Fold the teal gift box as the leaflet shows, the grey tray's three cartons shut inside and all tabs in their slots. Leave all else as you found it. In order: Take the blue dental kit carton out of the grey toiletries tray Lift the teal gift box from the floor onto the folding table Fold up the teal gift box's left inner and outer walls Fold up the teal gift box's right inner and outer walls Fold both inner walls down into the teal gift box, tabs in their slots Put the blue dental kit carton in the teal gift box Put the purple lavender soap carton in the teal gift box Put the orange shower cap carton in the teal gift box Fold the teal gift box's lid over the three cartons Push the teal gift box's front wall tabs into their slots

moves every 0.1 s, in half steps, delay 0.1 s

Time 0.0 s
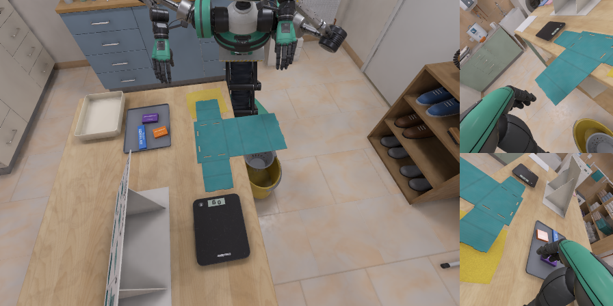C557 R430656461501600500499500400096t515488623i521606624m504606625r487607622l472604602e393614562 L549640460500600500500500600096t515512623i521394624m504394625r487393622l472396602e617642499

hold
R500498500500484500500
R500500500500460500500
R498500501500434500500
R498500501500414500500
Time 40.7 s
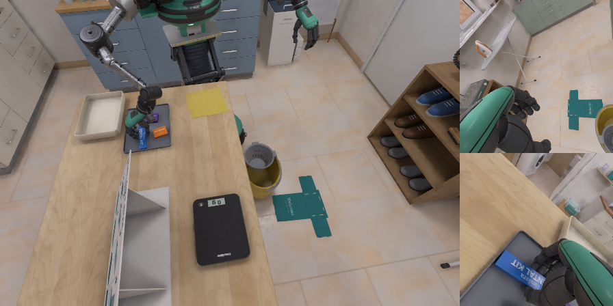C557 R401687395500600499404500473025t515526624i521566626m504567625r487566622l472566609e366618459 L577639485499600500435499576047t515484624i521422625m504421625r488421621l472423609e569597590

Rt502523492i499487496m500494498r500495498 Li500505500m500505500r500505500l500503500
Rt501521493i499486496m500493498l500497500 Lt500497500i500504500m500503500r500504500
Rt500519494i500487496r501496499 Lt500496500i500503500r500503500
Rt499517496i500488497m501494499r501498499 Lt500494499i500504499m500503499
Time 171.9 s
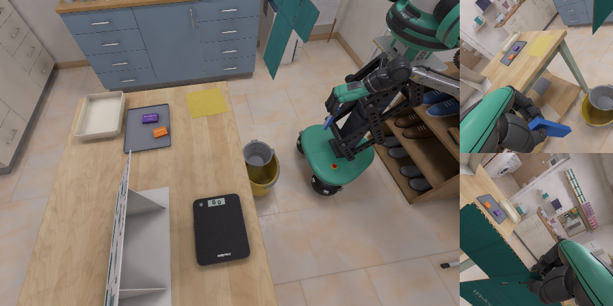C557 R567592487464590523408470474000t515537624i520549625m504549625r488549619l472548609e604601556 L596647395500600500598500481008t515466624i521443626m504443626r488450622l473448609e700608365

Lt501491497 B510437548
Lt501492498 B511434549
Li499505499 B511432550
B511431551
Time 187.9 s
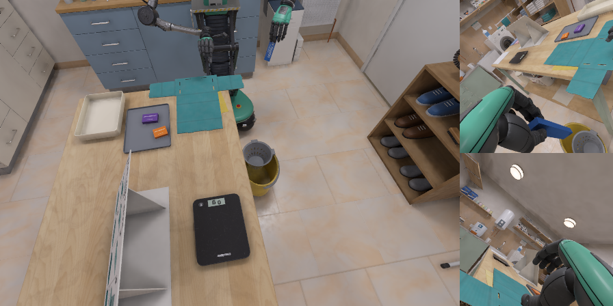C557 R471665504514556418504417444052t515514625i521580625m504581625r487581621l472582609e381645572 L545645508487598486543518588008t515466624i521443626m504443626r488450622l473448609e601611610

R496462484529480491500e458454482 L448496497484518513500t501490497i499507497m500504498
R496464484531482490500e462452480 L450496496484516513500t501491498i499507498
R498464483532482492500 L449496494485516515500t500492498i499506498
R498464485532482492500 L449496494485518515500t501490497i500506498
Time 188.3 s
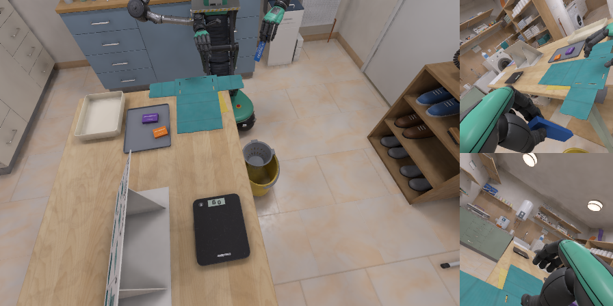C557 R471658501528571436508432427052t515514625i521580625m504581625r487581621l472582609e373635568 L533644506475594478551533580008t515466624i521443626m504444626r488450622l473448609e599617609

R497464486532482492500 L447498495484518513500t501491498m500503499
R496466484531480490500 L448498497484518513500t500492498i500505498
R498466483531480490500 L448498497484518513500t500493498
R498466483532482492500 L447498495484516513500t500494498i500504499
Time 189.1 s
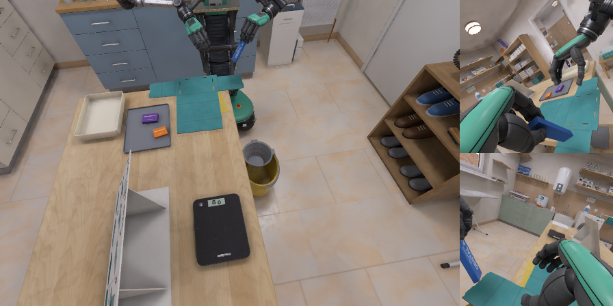C557 R471644495550585484524468408052t515514625i521580625m504581625r487581621l472582609e364615562 L510643504451581467560559554008t515467625i521443626m504443626r488450622l473448609e589635603

R498468483532480492500e500456479 L448494492485518515500t500495499i499503499m500502499
R498468483532482492500e505462479 L449496494485518515500t500496499
R498468483531482490500 L450498493484516513500
R501470486531482490500 L451498490484516513500t500497499i500502499
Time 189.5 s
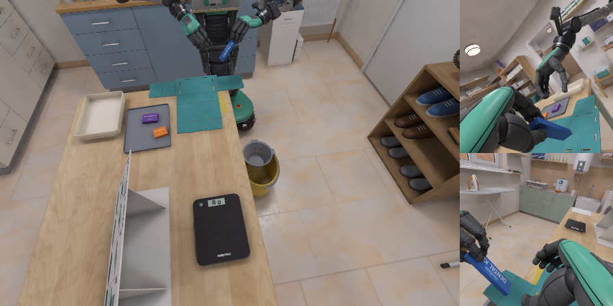C557 R471638493555583507534485407052t515514625i521580625m504581625r487581621l472582609e365608558 L500642502440572466560569541009t515467625i521443626m504444626r488450622l473448609e580644599

R500474488527484492500 L455498493488514511500
R501478490521488493500 L466498496490512508500t500497499
R499486494511494496500 L481498499493506504500
Lt500495499i500503499
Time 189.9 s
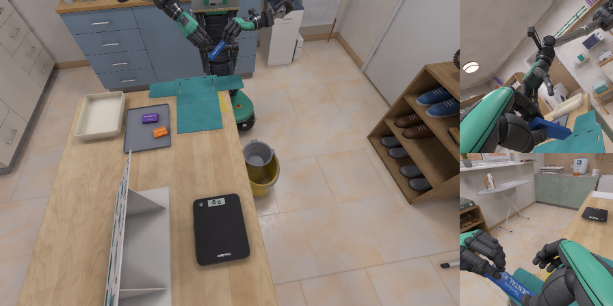C557 R471633491559576527543499410052t515514625i521580625m504581625r487581621l472582609e368607554 L491641501432565466558576529009t515467625i521443626m504444626r488450622l473448609e573649595

Lt500493498
R501500502500500500500
B500499500
Li500504499 B504493501
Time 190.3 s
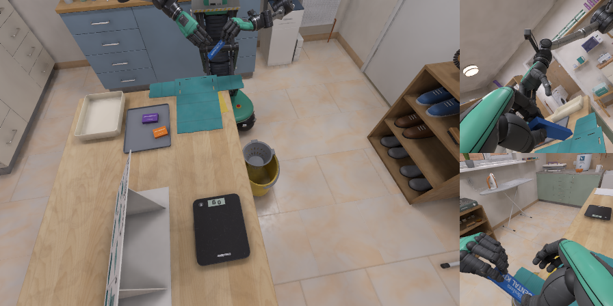C557 R471633491558576528543500410052t515514625i521580625m504581625r487581621l472582609e368607554 L491641501432565466558576528008t515466624i521443626m504443626r488450622l473448609e572649596

Lt500493498m500503499 B510482503
Lt500492498 B516469505
Lt500493498 B521458506
B525451507
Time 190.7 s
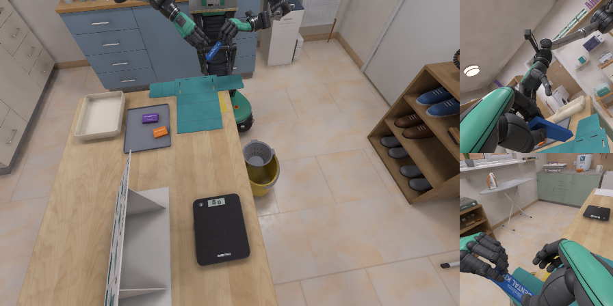C557 R465633486558577528544500410052t515514625i521580625m504581625r487581621l472582609e358607545 L485641496432564465557577529008t515466624i521443626m504443626r488450622l473448609e561649589

Lt500494499 B527447508
Lt500495499 B527447508
B525451507
Lt500496499i499503499 B522459506
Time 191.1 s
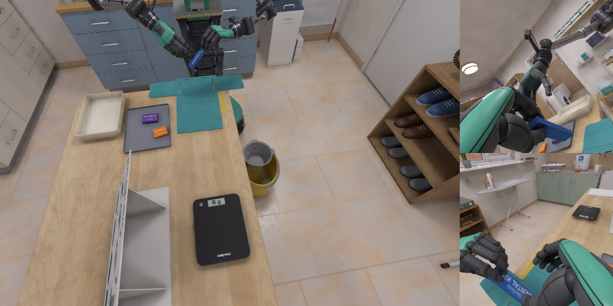C557 R443633469558576530546500411052t515514625i521580625m504581625r487581621l472582609e339607529 L463641480433565464557576530008t515467625i521443626m504443626r488450622l473448609e541649578

Lm501502499 B517469505
Lt500497499 B510481503
Li500502499
Lt500497499
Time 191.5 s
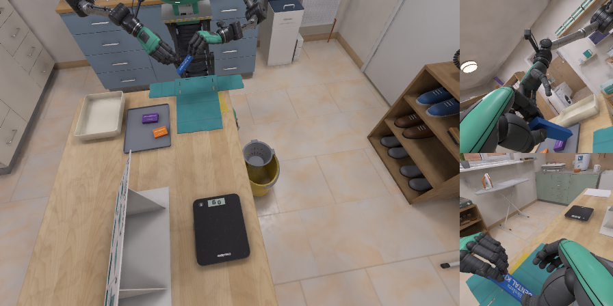C557 R436634463558576531547500412052t515514625i521580625m504581625r487581621l472582609e331607522 L455641474434565463557576531009t515467625i521443626m504444626r488450622l473448609e533649573

Lt500495499
Lt501492498i500503499
Lt501490497i500504499m500503499
hold
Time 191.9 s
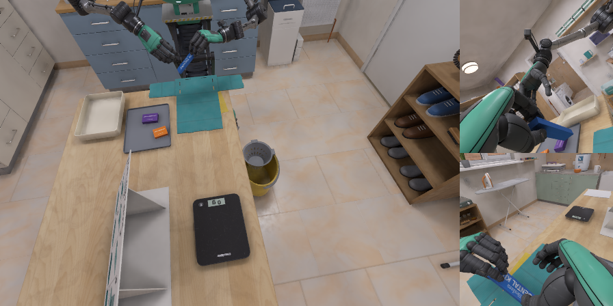C557 R437633464557576530547500412052t515514625i521580625m504581625r487581621l472582609e331607522 L457641475433564463557576531008t515467625i521443626m504443626r488450622l473448609e533649573

Lt501492498i500505499
Lt500493498m500504498
hold
Lt500494498m500503498
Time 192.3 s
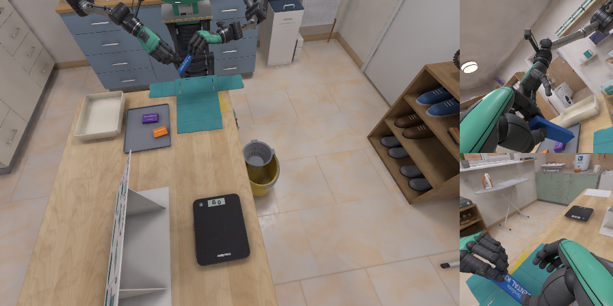C557 R437633464557576530547500412052t515514625i521580625m504581625r487581621l472582609e331607522 L456641475433565463557576531008t515466624i521443626m504443626r488450622l473448609e533649573

R501506502502500499500 Lt500495499i499504499
R508520507504504495500
R518536513506506494500
R524548519508508493500 Lm500502499
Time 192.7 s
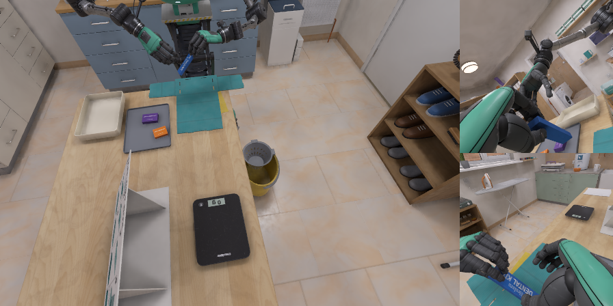C557 R438636465559574531546500411052t515514625i521580625m504581625r487581621l472582609e331609523 L456641475433565463557576531008t515467625i521443626m504444625r488450622l473448609e533649573

R526552522510508492500 Lt500495499i500503499
R525544520508506493500 Lt500496499
R522534515504504495500
R517526511 Lt500497499i500502499m500502500
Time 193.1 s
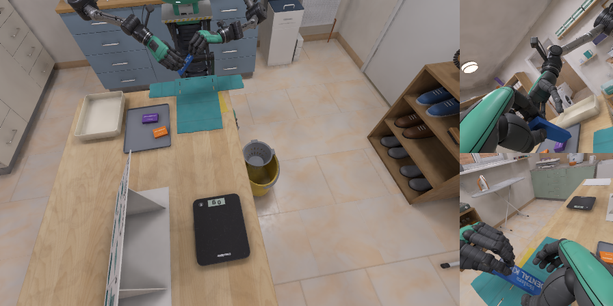C557 R444646469564570532542504409052t515514625i521580625m504581625r487581621l472582609e333613523 L456641475433565463557576531009t515467625i521443626m504444625r488450622l473448609e533649573

R516518507
R513514507
R509510504 Lt501496499
R504504503 Lt501495499i500503499m500502499
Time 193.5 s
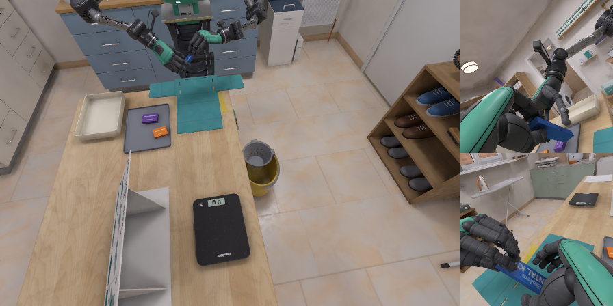C557 R447650470565569532541504409052t515514625i521580625m504581625r487581621l472582609e334615523 L456641475433565463557576531009t515468625i521443626m504444626r488450622l473448609e533649573

hold
hold
Rt500504500i500498500m500499500r500498500l500499500 Lt500495499
Rt500509500i500493500m500493500r500493500l500493500
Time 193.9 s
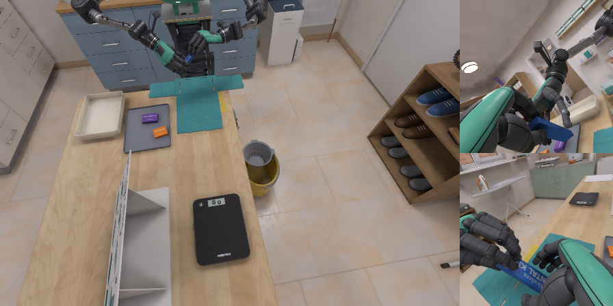C557 R447650471565569532541504409049t515516625i521579625m504580625r487580621l472582609e334615523 L456641475433565463557576531009t515467625i521443626m504444626r488450622l473448609e533649573

Rt500513500i500488500m500488500r500488500l500488500
Rt500511500i500488500m500488500r500488500l500488500
Rt500502499i500498499m499500500r500494500l500495500 Lt500496499i500502499
Rt501512497i500494498m500498499r500495500l500496500
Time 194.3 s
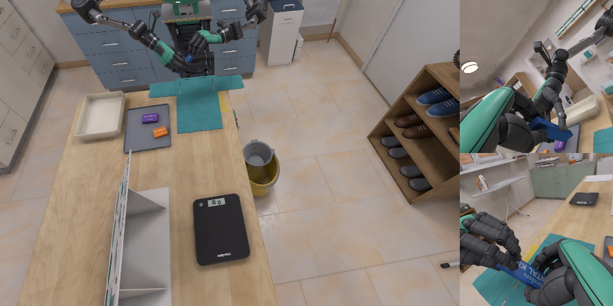C557 R447650471565569532541504409029t515525625i521568625m504569625r487568621l472570609e334615523 L456641475433565463557576531009t515467625i521443626m504444626r488450622l473448609e533649573

Rt502524492i500489497m500495498r500497500
Rt503531489i500484496m500491498r501496499
Rm500494498r501494498 Lt500495499
Rt503529489i499483495m500493498l500498500
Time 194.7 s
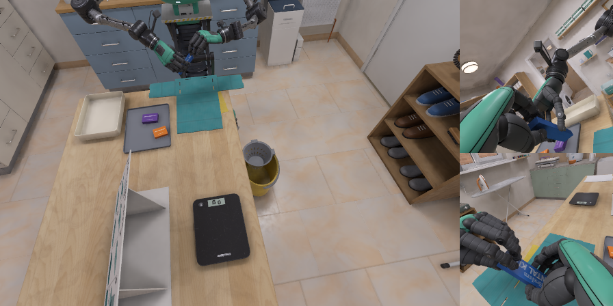C557 R447650471565569532541504409024t515528624i522567625m504568624r488568622l472567609e334615523 L456641475433565463557576531009t515467625i521443626m504444626r488450622l473448609e533649573

Rt503527490i499484495m500494498
Rt502524491i499486496r500496499
Rt502522493i499488497m500496499
Rt501520494i499489497m501497499
Rt501518494i500490497
Rt501516495r500497499 Lt501496499
Ri500491498m500498500
Rt501517495m500497499
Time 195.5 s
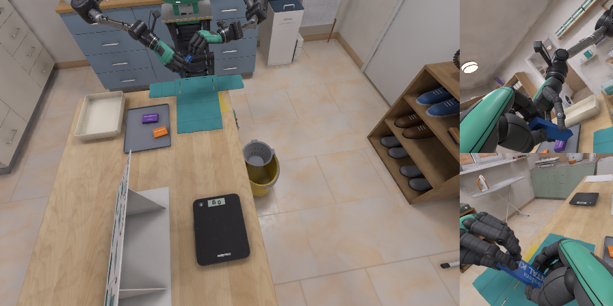C557 R447650471565569532541504409025t515528624i521567625m505568624r487567621l472566609e334615523 L456641475433565463557576531009t515467625i521443626m504444626r488450622l473448609e533649573

Rt502520494i499489497
hold
Lt500498500i500501500m500501500
Lt500501500i500499500m500499500
Lt500501500i500499500r500499500l500499500
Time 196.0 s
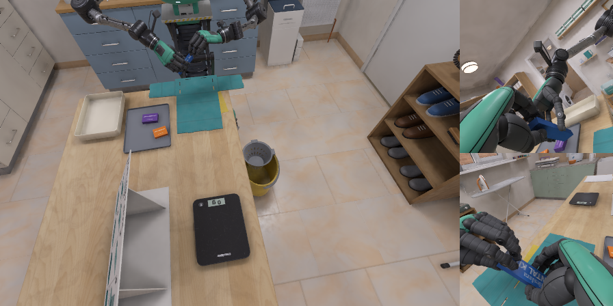C557 R447650471565569532541504409025t515528624i520567625m504568624r487567621l472566609e334615523 L456641475433565463557576531010t515468625i521443626m504443626r488450622l473448609e533649573

Lt500502500i500498500m500498500r500497500l500497500
Lt500502500i500497500m500497500r500496500l500496500
Lt500504500i500495500m500495500r500494500l500494500
Lt500508500i500490500m500489500r500487500l500489500
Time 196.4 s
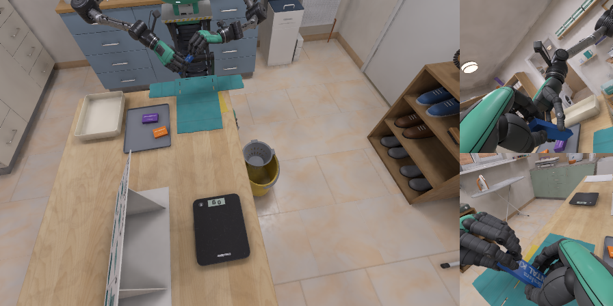C557 R447650471565569532541504409024t516528624i520568625m504568624r487567621l472566609e334615523 L456641475433565463557576531016t515471625i521439626m504440626r488446622l473444609e533649573

Lt500510499i500488500m500488499r500483500l500486500
Lt500506499m500490499r500488500
Lr500491500l500490500
Lm500498500l500493500
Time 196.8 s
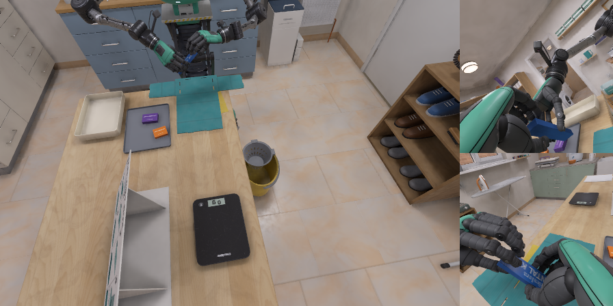C557 R447650471565569532541504409024t516528624i520568625m504568624r487567621l472566609e334615523 L456641475433565463557576531036t515479624i521428626m504427625r487430622l473429609e533649573

Rt500519494
hold
hold
L504496503
L509490504
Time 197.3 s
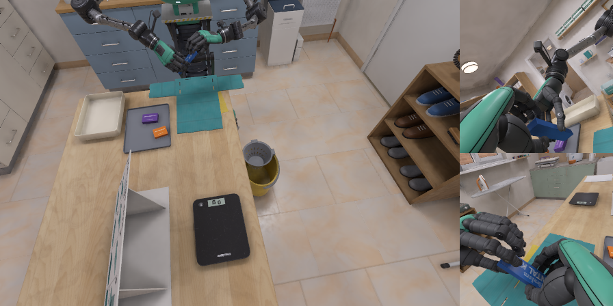C557 R447650471565569532541504409024t516528624i520568625m504568624r487567621l472566609e334615523 L456641475433565463557576531037t515479624i521427626m504427625r487427622l473425609e533649573

L520482507
R500500500 L528474510
R501502497497502504500 L541470516
R502504495498504508500 L553474521
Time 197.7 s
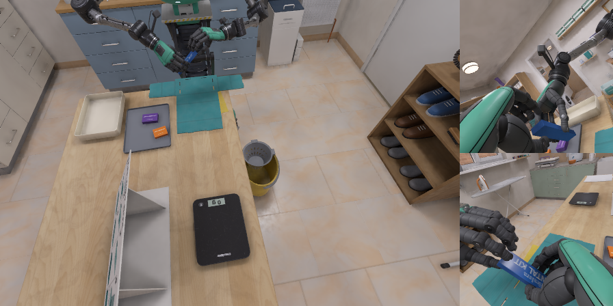C557 R447650470564570532541504409024t516528624i520568625m504568624r487567621l472566609e334615523 L461637477433565463557576531037t515479624i521427626m504427625r487427622l473425609e537646575

R504510491496504514500 L565486526502500499500
R506516485494506517500 L570498528503498496500
R511522478492508523500 L568512529507494492500
R513528470490508528500 L563526527513492486500e539464545
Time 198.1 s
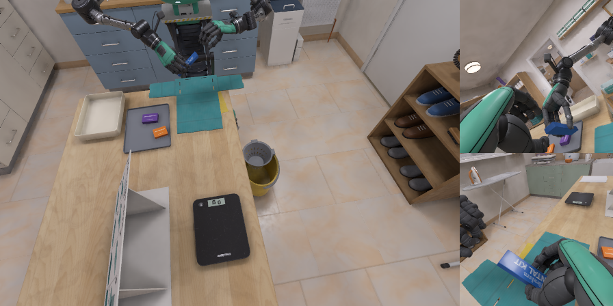C557 R448653468558577527537504407024t516528624i520568625m504568624r487567621l472566609e338615519 L475635482435566462558575533037t515479624i521427626m504427625r487427622l473425609e543643584

R517530465489510529500 L552536524517488481500
R522532461490512531500e553496464 L545542523520486478500
R523536460490512531500 L540544523519484476500
R524536457488510532500 L540546523519484476500
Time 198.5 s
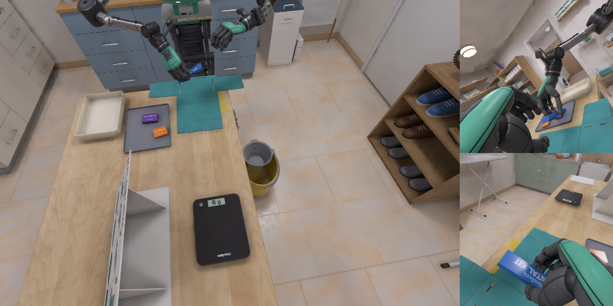C557 R451660459541590517529505404024t516528624i520568625m504568624r487567621l472566609e349615512 L486643488449579466564561547037t515479624i521427626m504427625r487427622l473425609e551633593

R522536458488510532500 L539546522519484476500
R521534459488510532500 L541546521520484475500
R521536459488510532500 L538544520520484475500
R522536461488510532500 L537544521519486476500
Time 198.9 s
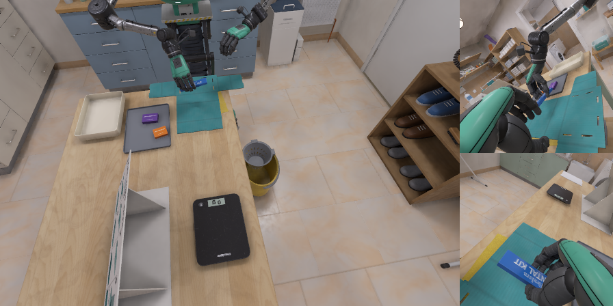C557 R455668450520598507521503402024t516528624i520568625m504568624r487567621l472566609e365615506 L496654492468591474566541562037t515479624i521427626m504427625r487427622l473425609e558620597

R518530467490510528500 L532538517516488480500
R515526473492508523500 L526530513514490483500
R507516484493504513500 L514518508508492489500
R503506496496502505500
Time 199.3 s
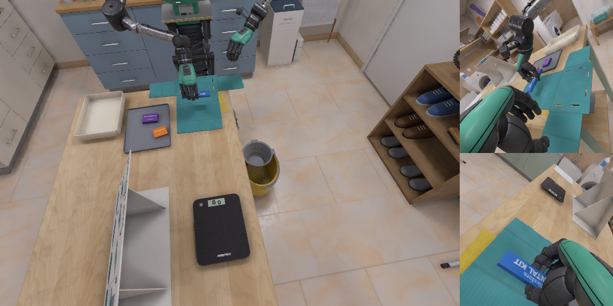C557 R458675443502600501514500401024t516528624i520568625m504568624r487567621l472566609e377615504 L503662496483597482565525572037t515479624i521427626m504427625r487427622l473425609e560613598

hold
hold
R500500500
hold
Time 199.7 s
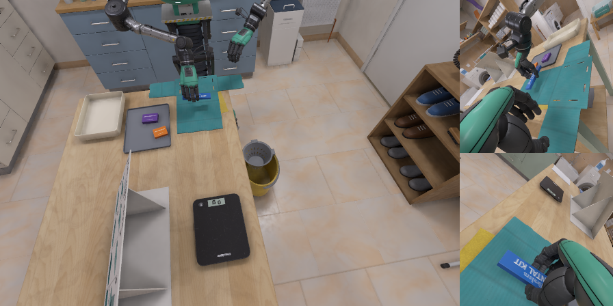C557 R458675443501600499514499401024t516528624i520568625m504568624r487567621l472566609e378615504 L503662496484597482565524573037t515479624i521427626m504427625r487427622l473425609e560613598

R500506500
R501522502
R501536502t499519494i500488497m500496499e508508502
R500542500
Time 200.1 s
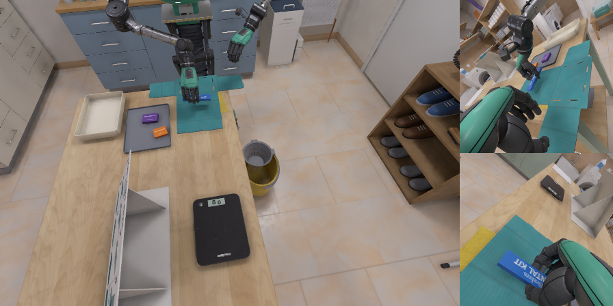C557 R458680443501600500514499401024t515528624i520568625m504568624r487567621l472566609e378617505 L503662496484597482565524572037t515479624i521427626m504427625r487427622l473425609e560613598

R499536498500500500500
R498530501
R497520499
R498514501t500518495
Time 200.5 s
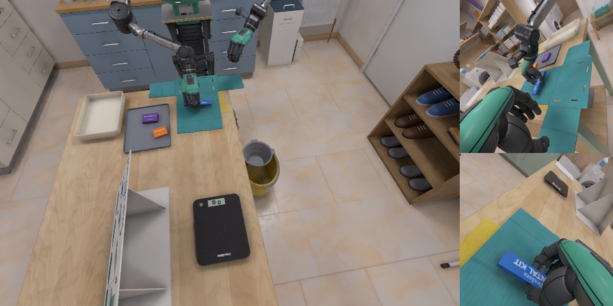C557 R458686443501600500514500401024t515528624i521568625m504568625r487568621l472566609e380619506 L503662496484597482565524572037t515479624i521427626m504427625r487427622l473425609e560613598

R500508500
hold
Rt500516495i500490497m500497499
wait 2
Rt500510498i500494499m500498500r501498500
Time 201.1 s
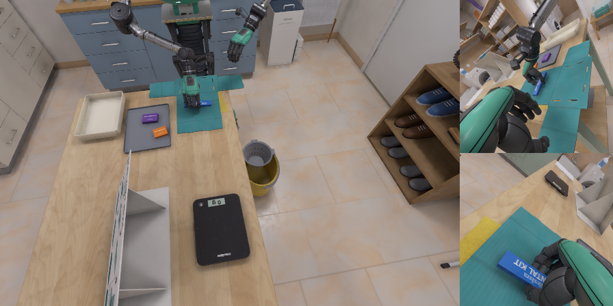C557 R458687443501600499514499401025t515527624i521567625m504568625r487568622l472566609e380620506 L503662496484597482565524572037t515479624i521427626m504427625r487427622l473425609e560613598

Rt500502500i500499500m500499500r500499500
Rt500499500i500501500m500501500r500501500l500501500
Rt500499500i500502500m500502500r500502500l500502500
Rt500498500i500502500m500502500r500502500l500503500
Rt500497500i500503500m500503500r500503500l500503500
Rt500492500i500507500m500506500r500506500l500509500
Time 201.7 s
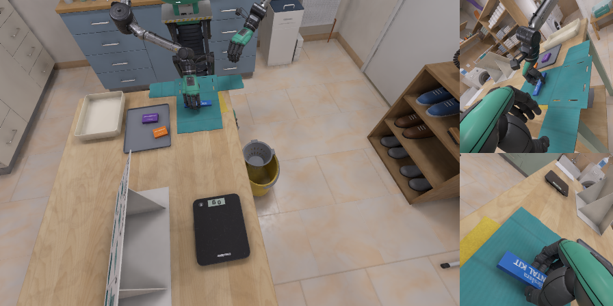C557 R458687443501600499514499401030t515525624i521570625m504571625r487571622l472569609e380620506 L503662496484597482565524572037t515479624i521427626m504427625r487427622l473425609e560613598

R498504501t500491500i500508500m500504500l500510500
Rt500491500i500508500
Rt500493500m500501500
Ri500503501m500501501l501500500
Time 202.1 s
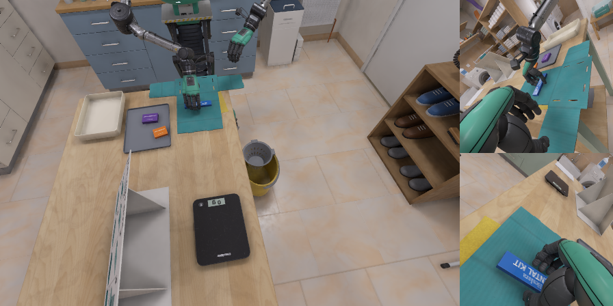C557 R458687443501600499514499401043t515517624i521577625m504574625r487576622l472578609e380620506 L503662496484597482565524572037t515479624i521427626m504427625r487427622l473425609e560613598

Rt501497501i500502501
R498502501t501502500i500500501
R498498501t501511500i500496500m500499500
R498490501t501517498i500493499m500497499
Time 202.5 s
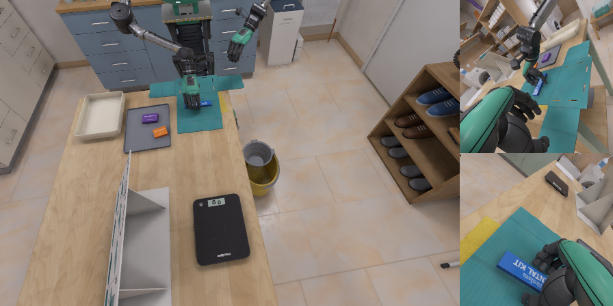C557 R458687443501600499514499401042t516519624i521577626m504575626r487576622l473578609e380620506 L503662496484597482565524572037t515479624i521427626m504427625r487427622l473425609e560613598

R496480502501498502500t499500501i500498500m500501500
R493468508500494500500t499494501i500501500
R488462520500488500500m500502500
R482458533500482500500
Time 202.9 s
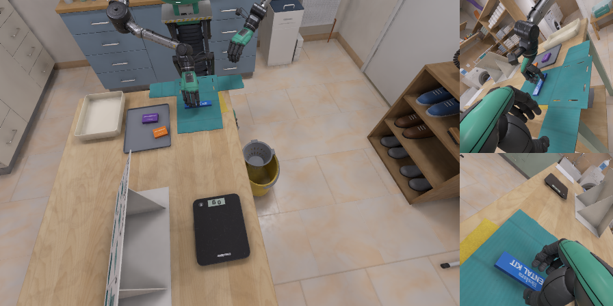C557 R456681445501600499518499402040t515520625i521575625m504575625r487576622l473578609e375617505 L503662496484597482565524572037t515479624i521427626m504427625r487427622l473425609e560613598

R475458541502476499500e438474500
R473460542502474499500
R477468540501476502500
R483478532501482502500
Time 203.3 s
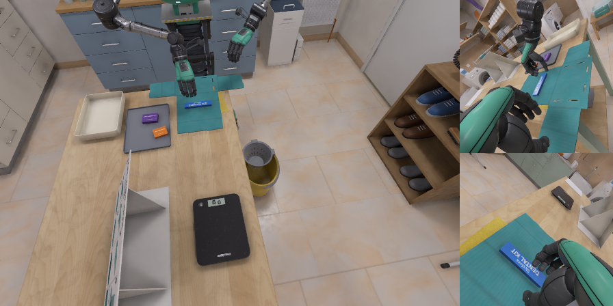C557 R451673453501600499535499406041t515519625i521575625m504575625r487576622l473577609e363613506 L503662496484597482565524572037t515479624i521427626m504427625r487427622l473425609e560613598

R493488516502490499500
hold
hold
hold
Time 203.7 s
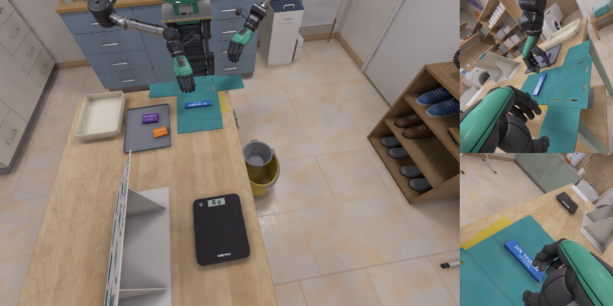C557 R450671455501600500539499408041t515519625i521575625m504575625r487576622l473577609e360612507 L503662496484597482565524572037t515479624i521427626m504427625r487427622l473425609e560613598

hold
hold
Re502524508
Re503552519
Re507568526
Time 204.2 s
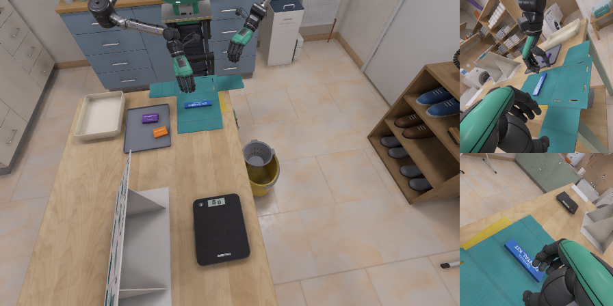C557 R450671455501600500539500408041t515519625i521575625m504575625r487576622l473577609e360617508 L503662496484597482565524572037t515479624i521427626m504427625r487427622l473425609e560612598

R500500500e512572530
Re517570532
Re524568535
Re528566539
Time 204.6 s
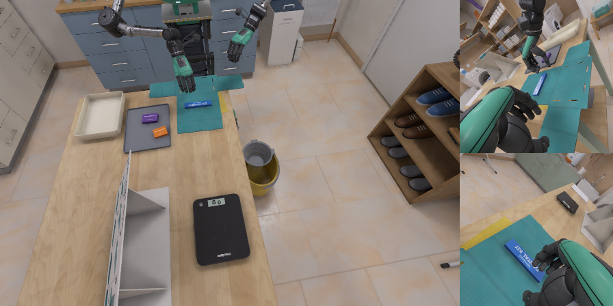C557 R450671455501600500539500408041t515519625i521575625m504575625r487576622l473577609e364632515 L503662496484597482565524572037t515479624i521427626m504427625r487427622l473425609e560613598

Re534562541
Re539560542
Re547556545
Re553550546
